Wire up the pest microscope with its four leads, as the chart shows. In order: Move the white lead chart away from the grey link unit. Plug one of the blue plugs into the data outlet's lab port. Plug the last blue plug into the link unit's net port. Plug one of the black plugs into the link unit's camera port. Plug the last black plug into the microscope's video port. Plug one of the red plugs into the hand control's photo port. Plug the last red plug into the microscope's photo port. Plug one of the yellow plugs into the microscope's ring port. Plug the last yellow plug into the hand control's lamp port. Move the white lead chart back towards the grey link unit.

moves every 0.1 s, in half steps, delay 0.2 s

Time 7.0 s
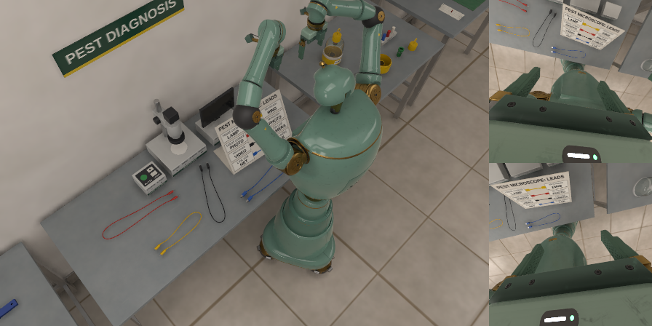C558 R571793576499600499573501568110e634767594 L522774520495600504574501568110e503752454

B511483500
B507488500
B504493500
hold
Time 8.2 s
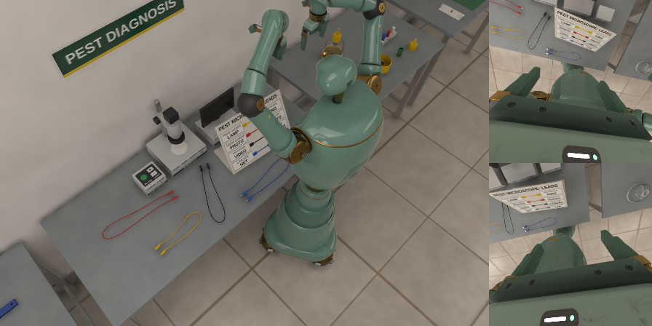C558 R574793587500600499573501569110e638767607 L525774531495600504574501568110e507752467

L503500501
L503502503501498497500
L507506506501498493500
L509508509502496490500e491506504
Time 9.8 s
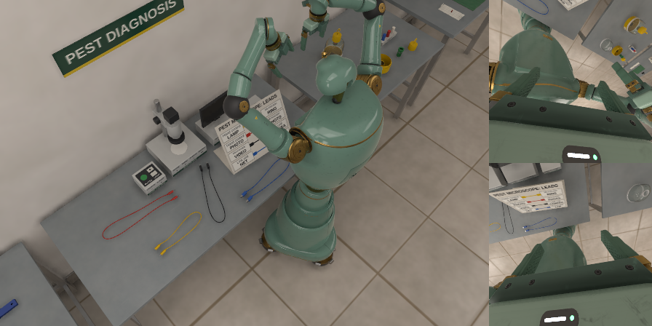C558 R574792587499600499573501569110e638767607 L546778542552584515533464587110e493763472

L554452513470464428500
L547438512461462423500e465542505
L536426512451464419500e464546507
L522418514443468416500e465548505
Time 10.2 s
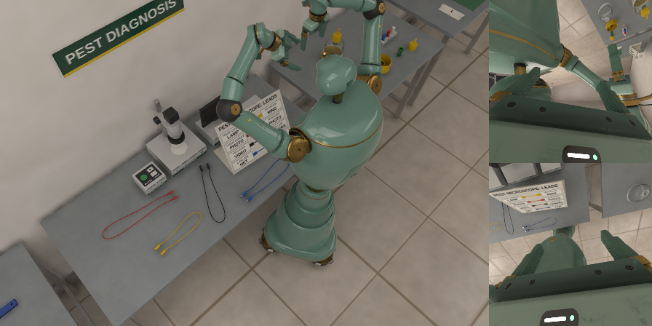C558 R574793587499600499573501569110e637767607 L558768545584551519492479597110e487770474

L504412518434470411500e468548501
L484410523424474409500e469550499
L465414529416480406500e470552500
L446424537413488403500e471554498
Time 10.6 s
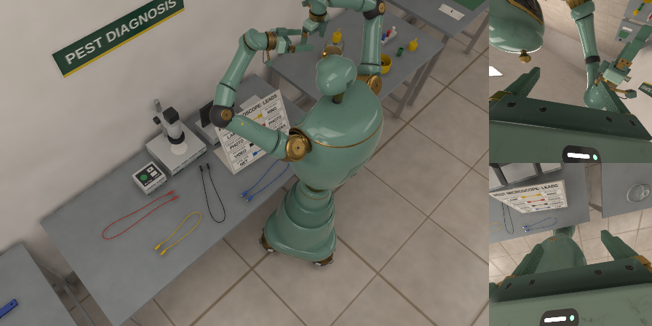C558 R574793587499600499573501569110e638767607 L559750549596503527474539589110e480780475

L429436543408494401500e474552496
L416454548405500400500e476552491
L406476553404504398500e479552492
L403500557404508398500e481552491
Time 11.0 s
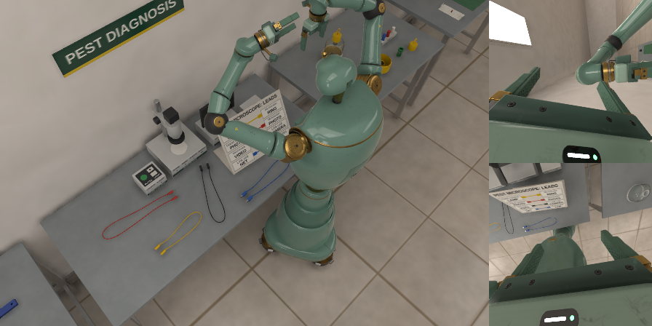C558 R574793587499600499573501569110e638767607 L547737557583464543512587548110e476788474

L403522557406512397500e483552490
L403550559406512397500e484552489
L403590572407504404500e487544486
L401638588407486425500e492528488
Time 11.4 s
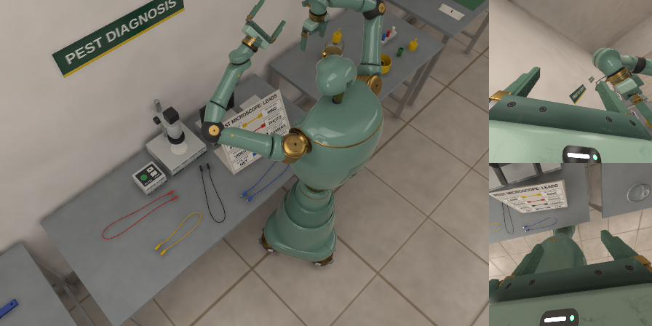C558 R574792587499600499573501569110e638767607 L524741570549453574582554480110e471801471

L407682590411470457500e498512495
L414706572412466480500e499502494
L418714541412468495500
L423716508415472505500
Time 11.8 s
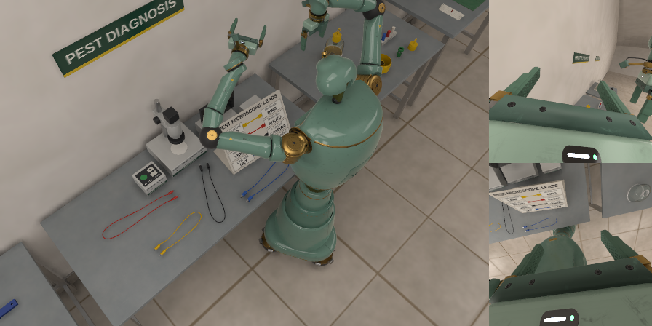C558 R574793587500600499573501569110e637767607 L506772586524489596597504476110e470804470

L428706475417476511500
L432694451418482513500e502488495
L441670432424488512500e504480494
L452648418430492510500e504484498
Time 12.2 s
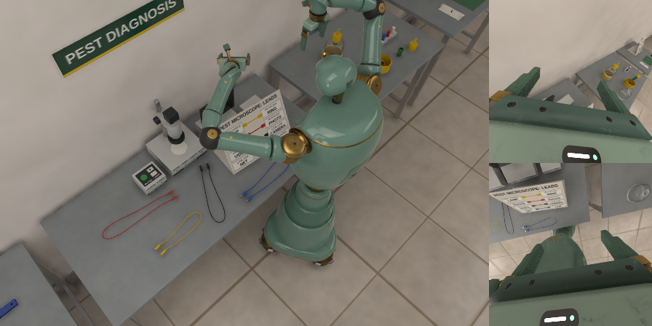C558 R574792587500600499573501569110e637767607 L487823584503555584600498497110e470804468

L459626409433496508500e503488497
L467606407439500505500e503490501
L473586409446500502500e503490501
L478568416452502502500e503490501
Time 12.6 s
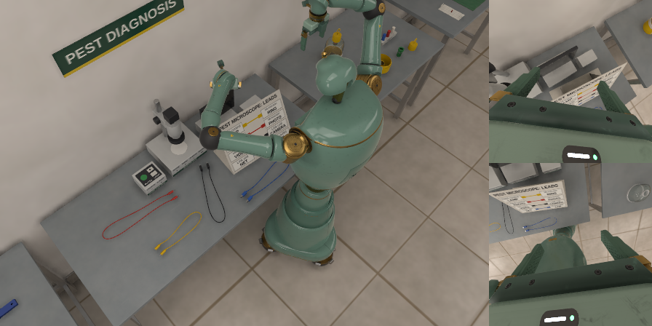C558 R574793587500600499573501569110e637767607 L479851565498587549600503500110e471802466

L484554424459504501500
L488540435465504500500
L491530445471502500500
L492520458478502499500
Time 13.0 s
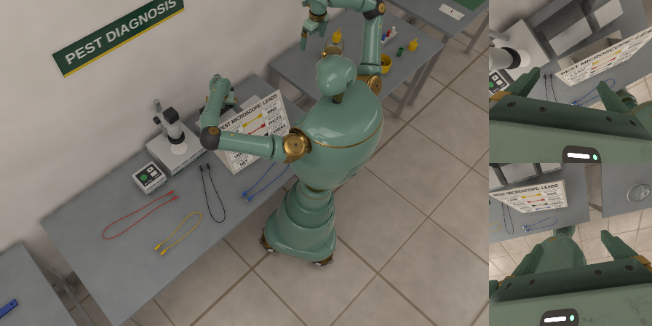C558 R574793587500600499573501569110e637767607 L475864548499598520600502497110e471801465

L496512471485502500500
L499506483491502500500
hold
L499500498
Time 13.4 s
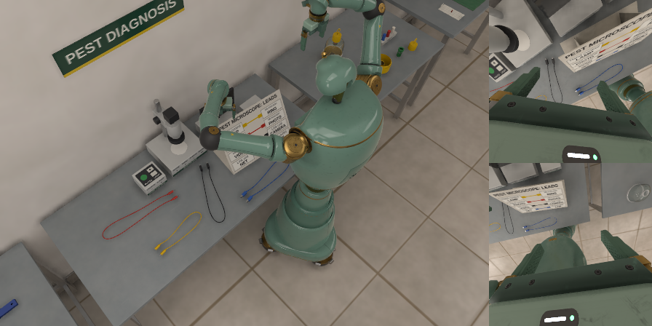C558 R574792587500600499573501569110e637767607 L474867541500600508600501496110e471801465

hold
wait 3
R498502496498500501500
R497504493494500501500
R497506488490502502500e502504504
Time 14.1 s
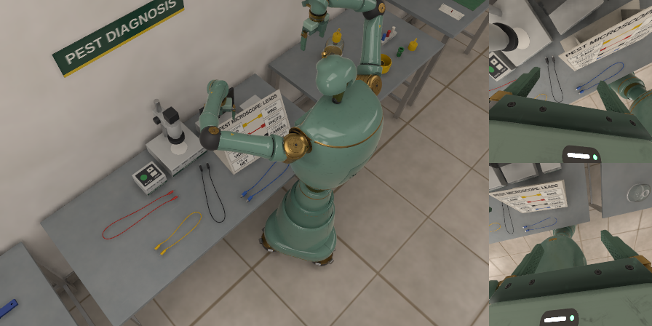C558 R574793586499600498573502569110e637767608 L474867541500600508600501496110e471801465

R493506485486502504500e504504505
R494506481485502505500e503508507
R491508475480502505500e501510508
R487508471476504504500e502512510
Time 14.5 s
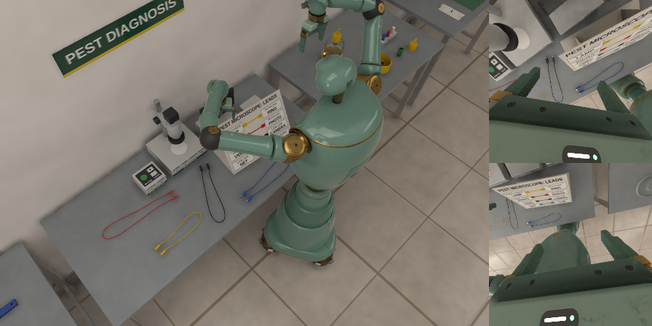C558 R572794583497599489574510567110e638769609 L474867541500600508600501496110e471801465

R484506465469508505500e501514513
R484504459466510507500e504518514
R484498455460512505500e505520515
R482490449454516505500e505522515
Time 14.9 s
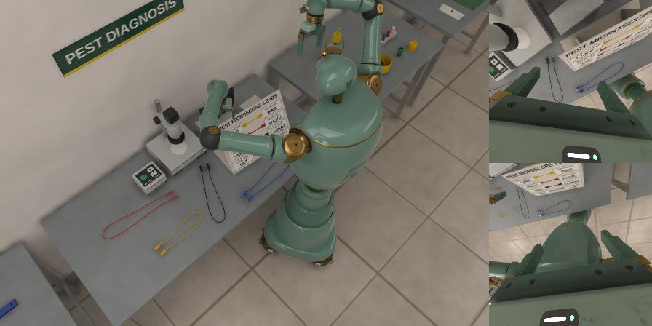C558 R570796577494596471576523561110e638770610 L474867541500600508600501496110e471800465

R478482446449520503500e506524517
R477472444443524499500e506524517
R474458446437526495500e506526517
R472446451431530492500e507528516
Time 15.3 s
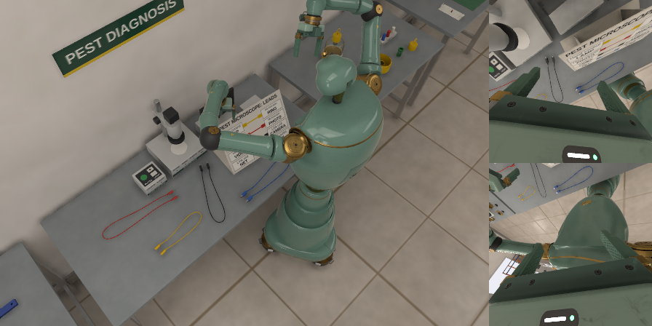C558 R565793565485577438583544535110e639776614 L474867541500600508600501496110e471800465

R467434460426534487500e510530517
R463422475420538479500e510532517
R457414493415540472500e510532517
R452412515410540466500e512534517
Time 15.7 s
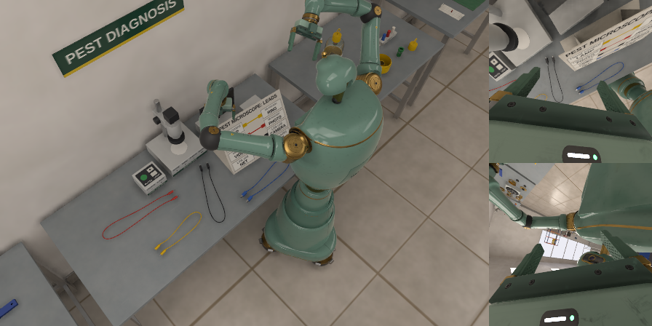C558 R558780557472538412591540489110e640781618 L474867541500600508600501496110e471801465

R446414537405540459500e512536517
R442424561403538454500e513534514
R437438585399536446500
R435460604397532441500
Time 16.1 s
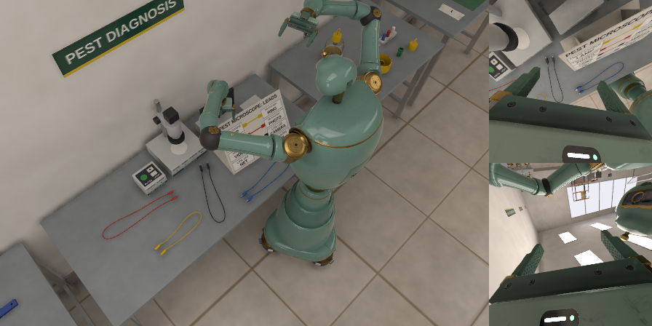C558 R547762563450489414586489451110e642788621 L474867541500600508600501496110e471801465

R435488619394530440500
R437518629392528434500
R443548628391526433500
R454576622393524432500
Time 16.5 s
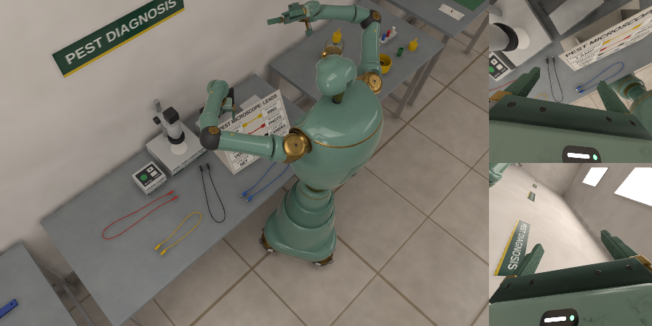C558 R533759587422466448554421471110e645795623 L474867541500600508600501496110e471801465

R465604608395520431500
R475626592397518432500
R477658580418524429500e507526506
R479688571451528425500e490522507
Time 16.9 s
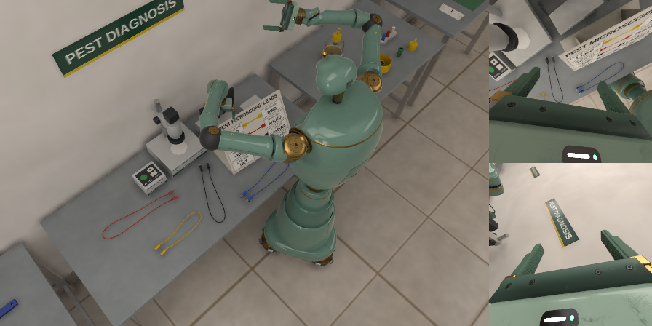C558 R525776607404481480512405530110e647799624 L474867541500600508600501496110e471801465

R493700562476526423500e483512506
R516696550485522423500e480508505
R538688536486518425500
R554672524487514427500
